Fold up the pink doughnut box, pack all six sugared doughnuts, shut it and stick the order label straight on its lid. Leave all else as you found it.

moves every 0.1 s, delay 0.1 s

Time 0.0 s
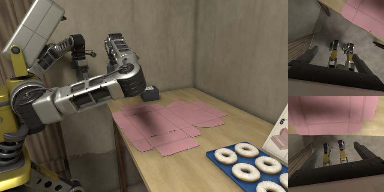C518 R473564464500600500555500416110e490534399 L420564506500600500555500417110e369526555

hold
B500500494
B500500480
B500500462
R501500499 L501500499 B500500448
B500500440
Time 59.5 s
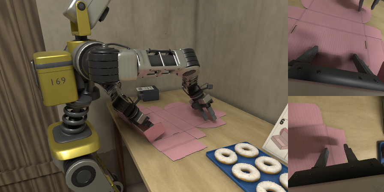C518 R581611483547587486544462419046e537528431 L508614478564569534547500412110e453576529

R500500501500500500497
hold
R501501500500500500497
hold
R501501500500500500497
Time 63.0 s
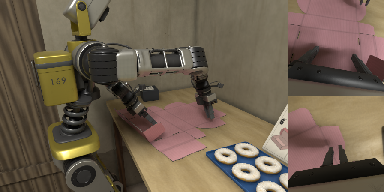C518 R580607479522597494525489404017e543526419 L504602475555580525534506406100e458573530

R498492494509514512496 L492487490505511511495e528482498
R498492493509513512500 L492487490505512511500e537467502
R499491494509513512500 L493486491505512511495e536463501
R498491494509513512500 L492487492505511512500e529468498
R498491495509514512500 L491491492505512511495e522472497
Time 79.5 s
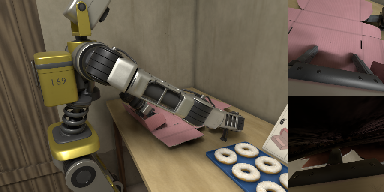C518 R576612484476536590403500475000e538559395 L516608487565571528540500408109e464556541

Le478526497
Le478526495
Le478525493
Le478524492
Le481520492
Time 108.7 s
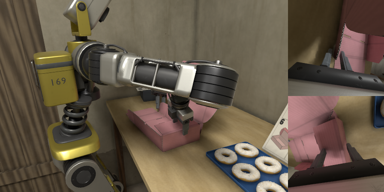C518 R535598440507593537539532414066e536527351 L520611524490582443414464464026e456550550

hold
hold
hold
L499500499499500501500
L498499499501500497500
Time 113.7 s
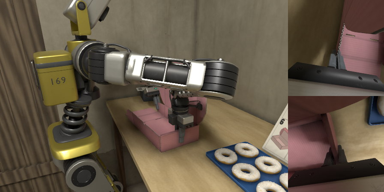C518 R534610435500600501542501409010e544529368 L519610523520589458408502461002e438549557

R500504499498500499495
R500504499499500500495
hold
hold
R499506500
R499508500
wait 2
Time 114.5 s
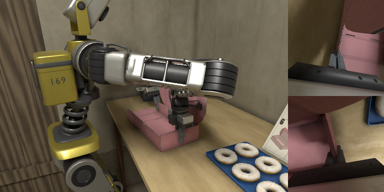C518 R534610435500600500542500409009e544529369 L519610523520589458408502461002e438549557

hold
R499505499
R499503499500500500514
R499502500500500500510
hold
R500499502
hold
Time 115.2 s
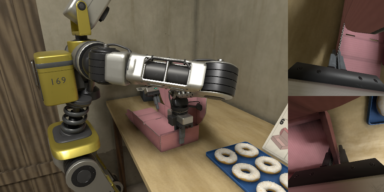C518 R533611435500600500542500409019e544530369 L519610523520589458408502461002e438549558

hold
hold
R501500499500500500481 L500500500500500500514
R502501498 L500498501
L498490504
L495480508500500500512
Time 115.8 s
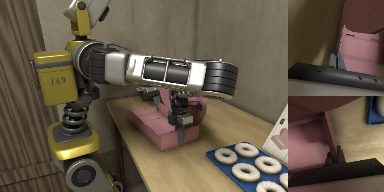C518 R534611435500600500543500410009e544529368 L518610523519589458408501461004e437548558

L494475512
L497477511499500500486
L511483505497498500500
L524492499496496500500
L522507492
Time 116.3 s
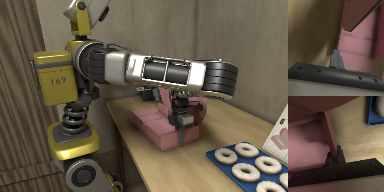C518 R534611435500600500542500409009e544529368 L520599528521588456409501459000e439545559

L513518490
L507522490
L504520492500499499500e504506498
Re501498501 L493515494502498497500
L482508496505497495500
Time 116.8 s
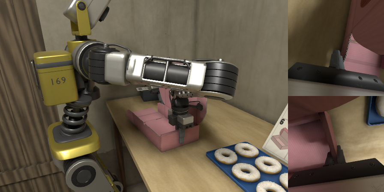C518 R534611435500600500542500409009e544529368 L525607523522587456410501457000e441549557

L476505496506496495500
L477505494506495494500
L481503489506494492500
L485500482507494491500
L489499477507495492500
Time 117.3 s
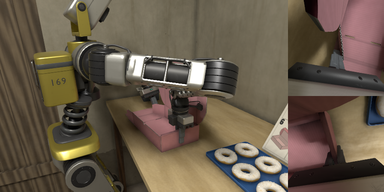C518 R534611435500600500543500410009e544529369 L514610519537587468415517450000e426548560

L493499476507496493500
L498500476507496494500
L502500476507497496500
L504501476507497497500
L505501476507498498500
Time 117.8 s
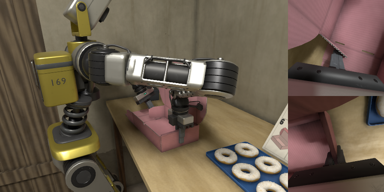C518 R534611435500600500543500410009e544529369 L512609507549586482422533447000e428553558

L508502476507499499500
L511503478507499500500
L517502483508498499500
L521500488508498499500
L525500494507499499500
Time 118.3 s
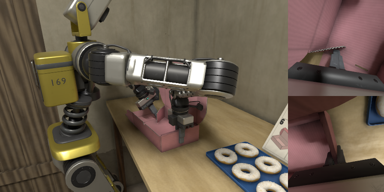C518 R534611435500600500543500410009e544529369 L517610495551586496425543450000e442562550

L525500499506499499500
L516500501
L505500501501500499500
hold
hold
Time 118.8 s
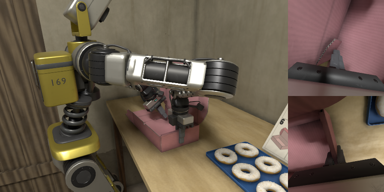C518 R534611435500600500542500409009e544529369 L525610494553585502426547452000e448563547

hold
hold
hold
L503500500
L503499499501500499500
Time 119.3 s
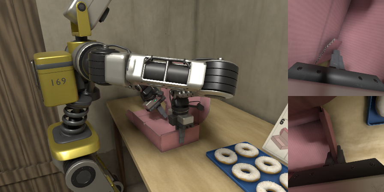C518 R534611435500600500542500409009e544529369 L525610494553585502426547452000e448563547

L490496491498501501500
L472494483494502505500
L462493485492502506500
L460492492491503506500e477490514
L459490501490503506500e468483519
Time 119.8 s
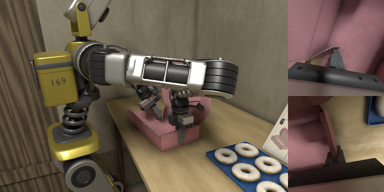C518 R534611435500600500542500409009e544529369 L514607489548588494422539450000e441561550

L458489509489504506500
L460489515489504506500
L463489520489504505500
L465489524489504504500
L466489525489504504500
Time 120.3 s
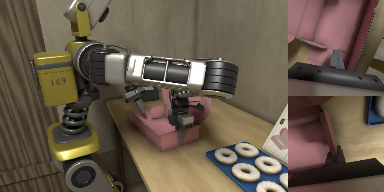C518 R534611435500600500542500409009e544529369 L493601497537589474416521450000e416546561

L466491523489504504500
L465492518490504504500
L461496504491505506500
L460501490492506507500
L477510482495504505500
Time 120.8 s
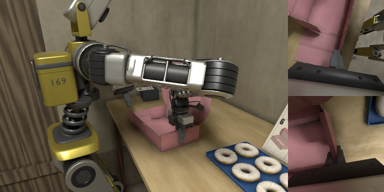C518 R534611435500600500542500409009e544529369 L474597505526586456411504455000e396530560

L496518480499501503500
L507522480501500502500
L508521484502500501500
L511515498503500501500
L515508513504500502500
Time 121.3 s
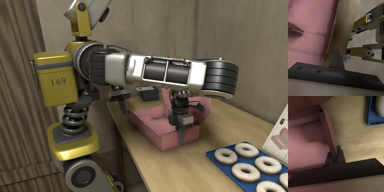C518 R534611435500600500542500409009e544529369 L472607496521587455410500457000e404540560

L518503519504500502500
L518502518504500502500
L521501511505500502500
L523500503506500503500
L523499496505501504500e535513501
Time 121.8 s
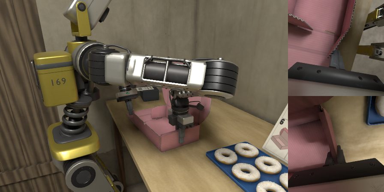C518 R534611435500600500542500409009e544529369 L482609503518591462410500457000e414545561

L522499491504501506500e538512499
L522499488503502507500
L521499487502502507500
L520500486502501507500
L518500484502501506500
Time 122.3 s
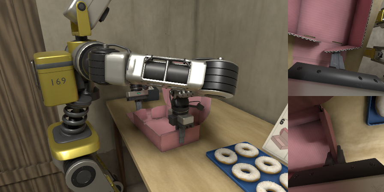C518 R534611435500600500542500409009e544529369 L494608498506595468409492460000e435551558

L515500481502502506500
L511501478501502506500
L504501476499501505500
L496501476498501505500
L489502477498501504500
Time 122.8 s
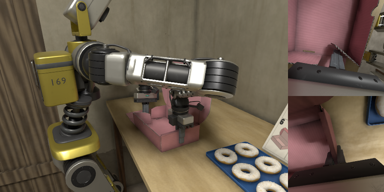C518 R534611435500600500542500409009e544529369 L499608486495595470409483462000e448555551

L487502478498501504500
L491501486
hold
hold
hold
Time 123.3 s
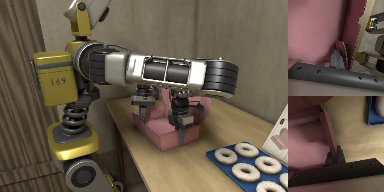C518 R534611435500600500543500410009e544529369 L494609479490594468410478463000e450557549

L497500499
L494501497
L495501497
L499498499
L507484503499500499500
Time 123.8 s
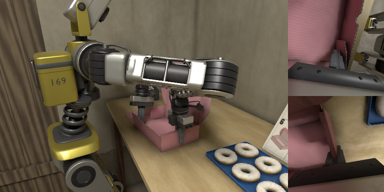C518 R534611435500600500543500410009e544529369 L493609478491594468410478463000e449557550

L514470507499499498500
L512471511499494499500
L505480513498489500500
L500487514497485501500
L499490515497483502500
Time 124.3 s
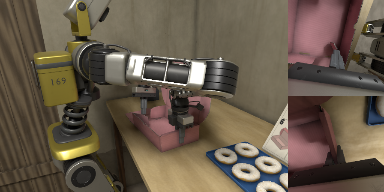C518 R534611435500600500543500410009e544529369 L497597483496594465414479454000e447552553

L499491515497482502500
L498491516497482501500
L496494518496483502500
L494498521494483502500
L492500522493483502500
